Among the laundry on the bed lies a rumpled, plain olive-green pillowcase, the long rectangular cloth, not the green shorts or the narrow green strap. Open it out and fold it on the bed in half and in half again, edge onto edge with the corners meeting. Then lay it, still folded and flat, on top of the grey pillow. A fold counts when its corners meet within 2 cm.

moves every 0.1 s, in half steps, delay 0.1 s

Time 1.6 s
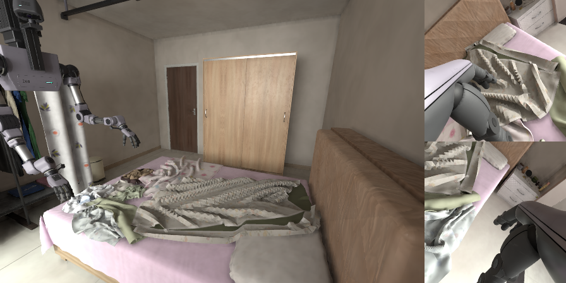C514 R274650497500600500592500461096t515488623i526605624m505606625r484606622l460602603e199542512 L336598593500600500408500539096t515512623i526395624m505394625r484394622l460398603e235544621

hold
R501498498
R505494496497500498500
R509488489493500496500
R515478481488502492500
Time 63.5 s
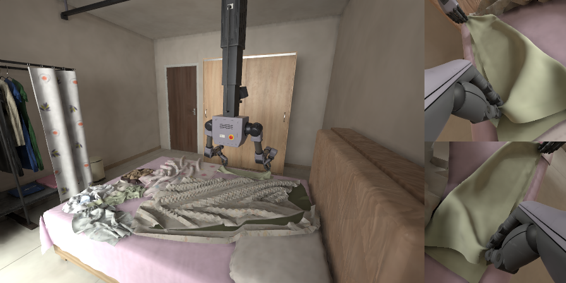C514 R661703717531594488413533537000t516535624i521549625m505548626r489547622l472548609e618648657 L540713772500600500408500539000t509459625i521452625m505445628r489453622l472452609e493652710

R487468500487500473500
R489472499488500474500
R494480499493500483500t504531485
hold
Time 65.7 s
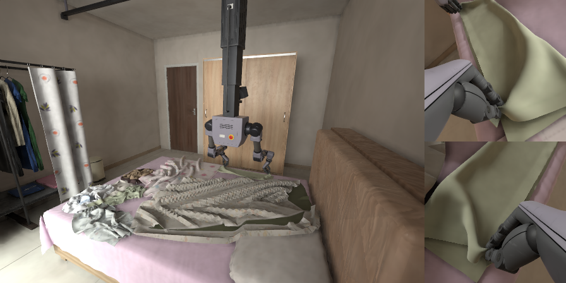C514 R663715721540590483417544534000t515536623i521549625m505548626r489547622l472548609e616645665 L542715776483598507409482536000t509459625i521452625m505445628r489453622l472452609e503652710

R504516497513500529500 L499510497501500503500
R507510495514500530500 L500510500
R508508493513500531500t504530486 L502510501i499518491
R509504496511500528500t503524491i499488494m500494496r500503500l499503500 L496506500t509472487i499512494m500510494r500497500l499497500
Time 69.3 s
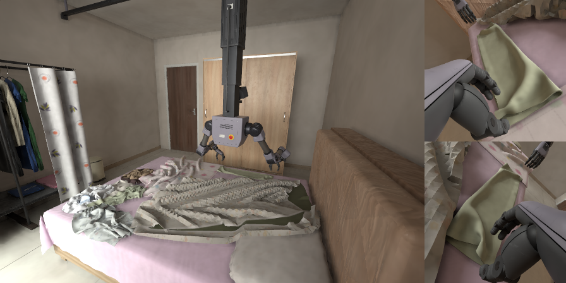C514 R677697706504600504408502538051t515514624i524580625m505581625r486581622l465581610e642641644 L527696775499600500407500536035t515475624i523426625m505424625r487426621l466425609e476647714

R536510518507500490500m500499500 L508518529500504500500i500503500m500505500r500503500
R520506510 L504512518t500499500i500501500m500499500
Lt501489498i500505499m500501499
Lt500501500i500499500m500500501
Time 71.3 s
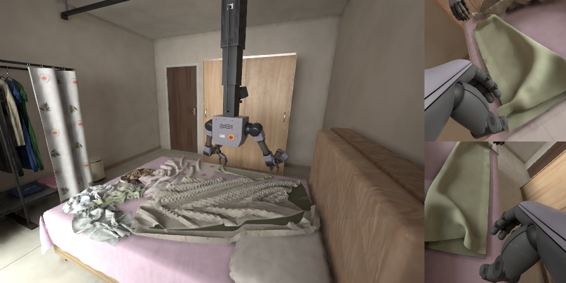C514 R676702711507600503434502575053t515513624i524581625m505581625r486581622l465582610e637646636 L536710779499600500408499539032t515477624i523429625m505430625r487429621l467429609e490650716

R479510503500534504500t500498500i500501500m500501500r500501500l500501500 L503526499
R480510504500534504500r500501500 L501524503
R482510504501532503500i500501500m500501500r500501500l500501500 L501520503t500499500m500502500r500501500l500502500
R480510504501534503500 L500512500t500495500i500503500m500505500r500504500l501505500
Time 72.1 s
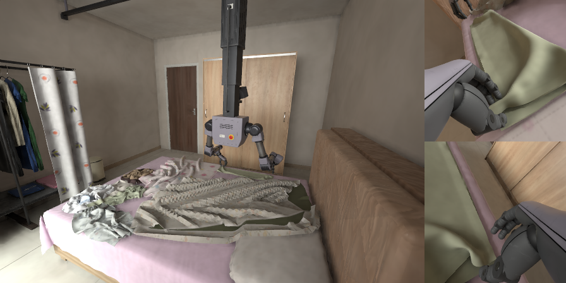C514 R667706712503600501479500598057t515511624i524583625m505583625r486583622l464584610e623652627 L536716778499600500408499539022t515472624i522433625m505436625r488434621l468435609e493650717

R479512503501534503500t500498500i500501500m500501500r500501500l500501500 Lt500496500i500503500m500505500r500504500l501505500
R482512500501532503500i500501500r500501500 Lt500496500i500503500m500505500r500504500l501505500
R485514499499532502500 Lt500496500i500503500m500506499r500504500l501505500
R486520502499524502500 Lt500496500i500504500m500506499r500504500l501505500
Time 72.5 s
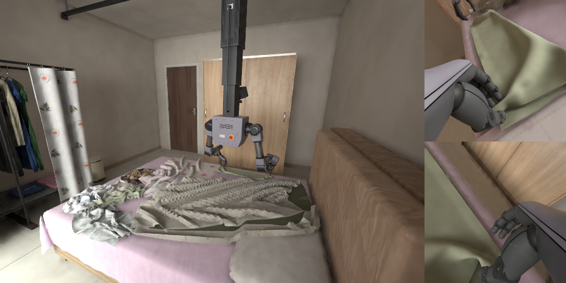C514 R663708712501600500504500600059t515509624i524584625m505584625r486584622l464585609e614655626 L536716778499600500408499539012t515467624i522437625m505442626r488439621l470441609e493650717

R487530503499516502500 L502498501502500501500t500496500m500505500r500504500l501505500
R493536501 L503494499504498509500t500496500i500504500m500504500r500505500l501505500
R497536501 L504488496508498520500t500496500i500504500m500505500r500505500l501505500
R501532498 L504486493511498523500t500495500i500504500m500505500r500505500l501505500
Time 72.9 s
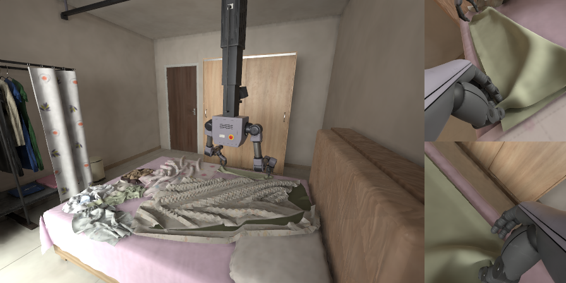C514 R660715713500600500514500599060t515509624i524584625m505584625r486584622l464585609e609656627 L536715778495600502408494538003t515463625i522441625m505448626r488444622l471448610e494650716

R501530498t500499500i500502500m500502500r500502500l500501500 L504486493510498525500t500494499i500504500m500506499r500505500
R499520497t500496500i500504500m500505500r500504500 L500484496510498525500t500492499i500504500m500505499r500505500
R498506495t501499500i500501500m500502500r500501500l500501500 L499484497511498523500t500498499i500503500m500496498r500497500l499493500
R498502490t501496500i500504500m500505500r500503500l500501500 L501490498506500514500t501501499i500498500m500492498r499493500l497487501
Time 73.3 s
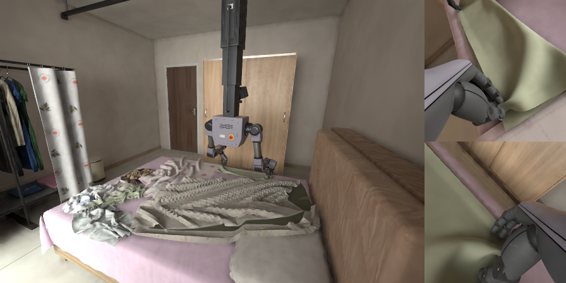C514 R661720712500600500514500599064t514507624i524586625m505586625r486587622l464586609e608656628 L536712777477597510410475536001t514463626i521444626m505449627r489450622l472451610e500652710

R497502487t500498500i500503500m500503500r500501500l500502500 Lt501506498i501494499m500488497l498488500
R497502487t500495500i501506500m500505500r500505500l500502500 L497500501501500503500t501511498i501489499m500487499r499492500l498489500
R498502490t500498500i500503500m500502501r500502500l500502500 Lt500511500i501489500m500490501r499492500l498490499
R499502488t500495500i501506500m500505501r500505500l499504498 Lt499511500i501489500m500491501r499488500l498491500
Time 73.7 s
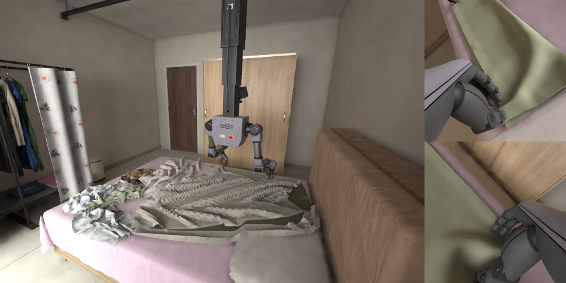C514 R660720710500600500514500599073t515504624i525592626m505592625r485590622l463589609e608656625 L536711778472595512411470535023t516471624i522434625m505433625r488439621l468434610e503653708

R498502490i500504500r500502500 Lt499509501i501491501m500492501r499490500l498491500
R497502492t500494500i500503500m500505500r500505500l499506498 Lr499490500
R498502495t500493500i500504500m500507500r499507500l499506498 L498498499499500497500
R499496497t500492500i501506500m500510499r499509500l499507497 L490484502497500492500
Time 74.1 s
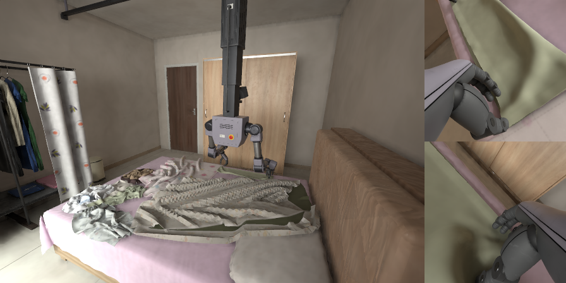C514 R660720708501600500514500599084t515498624i525596626m505598626r485595622l463591608e608656624 L536711777473595512411470535039t515480624i523426626m505426625r487427622l466426610e503653708

R498488499m500509499l499507497 L478468504494500486500
R498474504m500506499 L465458507491500482500
R499466502500498500500t500502500i500498500m500498500r500499500l500502499 L456456507490500479500
R507468499500486500500m500494501r500498500 L454458506491502478500
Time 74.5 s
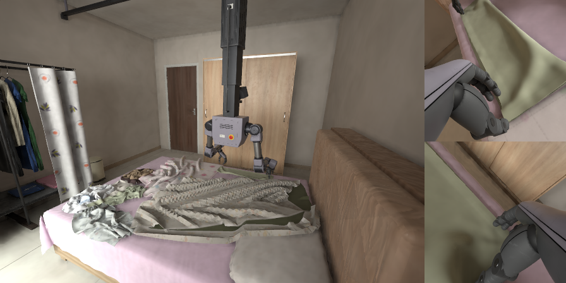C514 R660716708500600500514500599096t515492624i526602626m505607625r484602622l461599605e608656623 L531704778483598507409481536040t514480625i523425626m505425626r487425622l466425610e494652711

R515474496500474500500t500503500i500497500m500493501r500496500l501498501 L453464505490502479500
R522476496500468500500t500503500i500497500m500494500r500496500 L457472505491502482500
R524476496500466500500t500504500i500496500m500495500r500496500 L463476506492502485500
R522478496501466503500t500504500i500496500m500495500r500496500l500498501 L478486504496502491500
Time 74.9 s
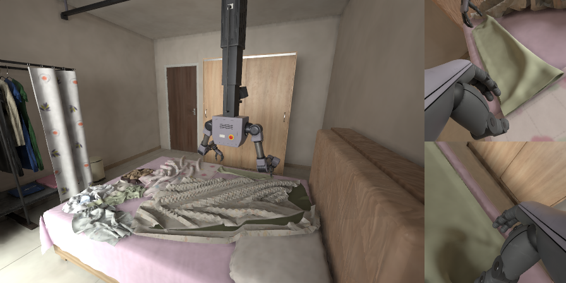C514 R663710708501600500494500600087t515496624i525597626m505599625r485598622l461597606e615654621 L522697779497600502408496539040t514480625i523425626m505425626r487425622l466425610e475647716

R521478495501466503500t500504500i500499500m500499500r500495500l501497502
R523478494500466500500t500515501i500493501m500496500l501495502
R522478496500466500500t500502500i500498500m500497500r500499500l500499500
R520480496500466500500t500501499i500497499m500495500r500497500l500499501
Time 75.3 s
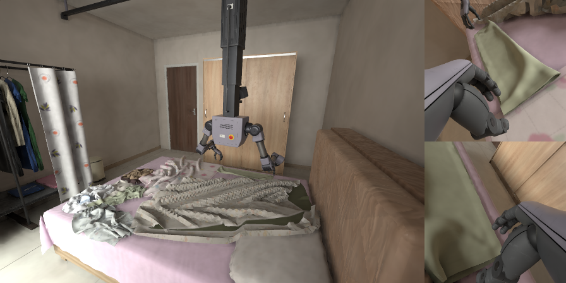C514 R668706706501600500469500595071t515507625i525591626m505595625r485593622l462592608e626651622 L521696779499600500408499539040t514480625i523425626m505425626r487425622l466425610e471645717

R517482497500466500500t500499499i500499499m500495500r500496500l501497501
R515484496499466502500t500502500i500496500m500495500r500496500l501494502
R516486495499466502500t500504500i500495500m500495500r500496500l501494501
R515488496500466500500t500504500i500498500m500499500r500496500l501496501
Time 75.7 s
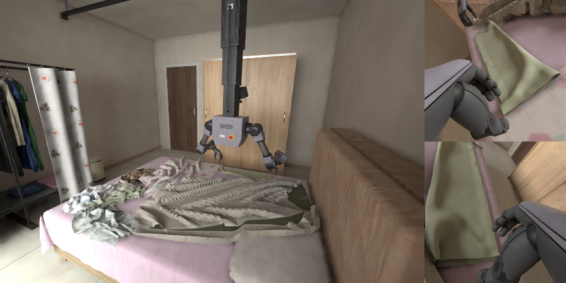C514 R671702706500600500446500584067t515506624i524588625m505589625r485589622l463588609e634648625 L520696779499600500408499539040t514480625i523425626m505425626r487425622l466425610e471645717

R513490496500468500500t500512500i500495500m500498500r500495500l501496500
R514490494500466500500t500501500i500498500r500499500l500498500 L498500499
R514490494498466499500t500501500i500496500m500495500r500497500l501497500
R514490494497466501500t500499500i500496500m500495500r500496500l501498500
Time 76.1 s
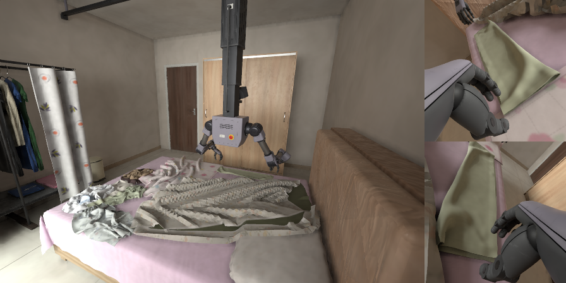C514 R674700704500600501427500568057t515513624i524584625m505586625r486584622l464583609e639645631 L520696779499600500408499539040t514480625i523425626m505425626r487425622l466425610e471645717

R514490494499466502500t500503500i500495500m500495500r500495500l501496500
R514490494500466500500t500502500i500499500m500499500r500496500
R513490493498470499500t500511499i500495500m500497500
R507494495498482499500t500501500i500499500m500498500
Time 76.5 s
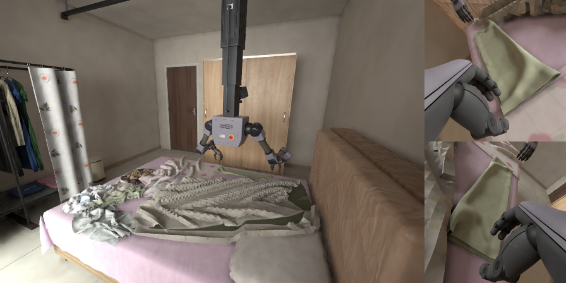C514 R677698703500600501412500547051t515514624i523580625m505581625r486579622l465579609e643641639 L520696779499600500408499539040t514480625i523425626m505425626r487425622l466425610e471645717

R503498499500494500500t500503500i500497500m500498500
Rt500496500i500501500m500499500
hold
hold
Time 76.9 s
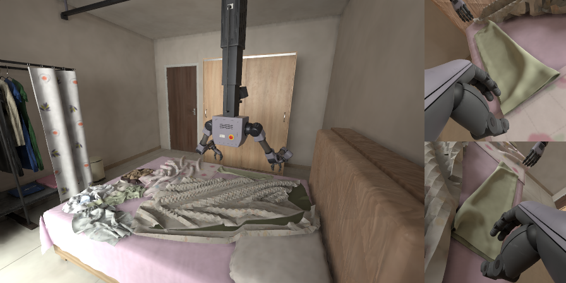C514 R678697702500600500409500542046t515517624i523578625m505579625r486579622l465579609e644640641 L520696779499600500408499539040t514480625i523425626m505425626r487425622l466425610e471645717

hold
R487516500499500502500t500501500m500499500l500499500 L499482497504498497500t501501500m500499500r500499500l500498500
R470532501501500503500i500499500m500498500r500499500l500498500 L498464495504496496500m500500499l500499500
R457542501503502504500t500505500i500498500m500499500 L496456491506494496500t500502500i500498500m500498500r500498500l500498500
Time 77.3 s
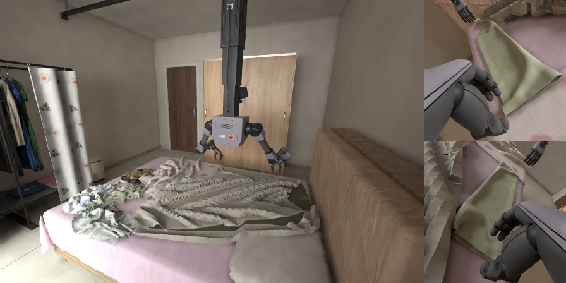C514 R677699703499600500409499543048t515516624i523578625m505578625r486579622l465579609e643641641 L521693779501600502408500538041t515481625i523425626m505425625r487425622l466425610e469644717

R455544500502502505500t500501500m500499500r500498500 L498454490507494495500t500501500i500499500m500499500r500499500l500499500
R465542498502502505500t500503500i500498500m500499500 L501454489507494495500t500502500i500498500m500498501r500498500l500498500
R473542500t500499500i500499500 L500454491507496495500t500501500r500499500l500499500
R482540500502502501500 L499454493505496494500t500503500i500498500m500498500r500498500l500498500
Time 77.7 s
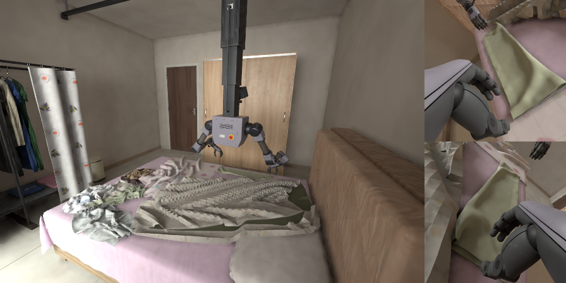C514 R667710703496600502410496544043t515519624i523576625m505576625r487577622l466578609e637645641 L521682777504600508406501534044t515483625i523423626m505423626r487423622l466423610e457639715

R487538500i500501500 L496456494505494494500t500501500i500500499m500500499r500499500l500499500
R493536501 L499456493507494495500t500503500i500498500m500498500r500498500l500498500
R497530501 L499464493504496496500t500502500i500498500m500498500
R502528501500500500500 L502478496
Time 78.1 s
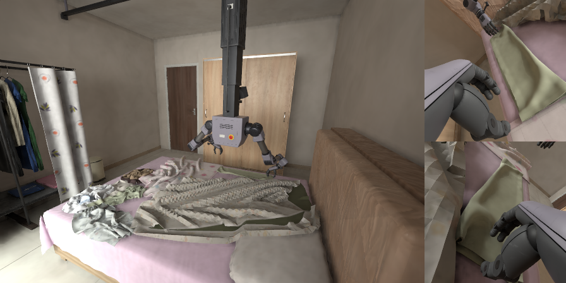C514 R665717703495600502411495544044t515517624i523577625m505576625r487577622l466578609e635645642 L520673776507599513405503531048t515485625i523422626m505422625r486421622l465421610e449633715

R500524500 L503492499501500498500
R500514500
Rt500501500i500498500m500498500r500498500l500498500 L498500499
R496504500t499504500i500495500m500496500r500496500l501495500
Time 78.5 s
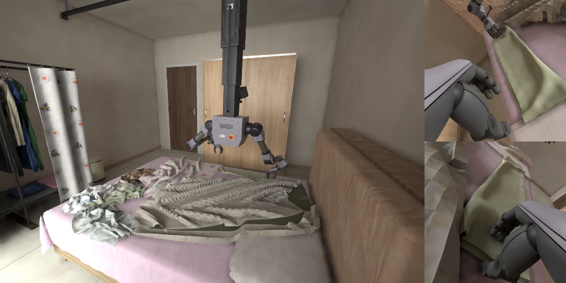C514 R666720703495600502411495544043t516518624i523577625m505576625r487577622l466577609e635645645 L521672775508599513405504530050t515486625i523421626m505421625r486421622l465421610e446631715

R490504502t500511498i500494499m500497499r501494500l501494500
R487504503t502525494i499488497m500494498l501495500
R487504504t503534489i499484495m500491497r500496500l501496500
R489502504i499486496m500492498r500496500l501496500
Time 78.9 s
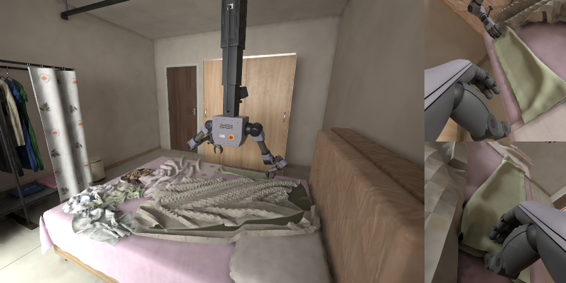C514 R664721703495600502411495544018t516535621i522566623m505570624r487570622l467571609e635645645 L520672775508599513405503530050t515486625i523421626m505421625r486421622l465421610e446630715

R491500504t501514495i499490498m500492499r500494500l501495500
R491500504t501510497i499490499m500494500r501494500l501495500
R489500504t501511496i499489498m500494500r500495500l501495500
R488502505t502513494i499487496m500494499r500495500l501495500
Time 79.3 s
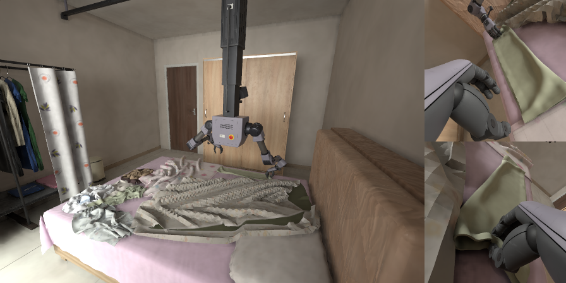C514 R662721704495600502411495544001t517546619i522561624m505562623r488563622l468564609e633646645 L521672775508599513405503530050t515486625i523421626m505421625r486421622l465421610e446630715

R488502505t502515493i499486495m500493498r500495500l501495500
Rt502516493
Ri499486495
Rt502516492i499485495m500493498r500498500l500498500
